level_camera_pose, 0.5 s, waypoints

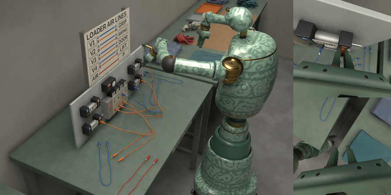R 395 1010 2136, -20 98 -7, -32 0 95, 26. L -9 1016 1852, -51 81 27, 45 -1 89, 11. Base. Camera 1234, 1 57 82, 100 -1 0
R599752784480598493468500595026 L498754713449581527545499589011 B500500500

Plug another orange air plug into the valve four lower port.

L499753712449582526545499589022
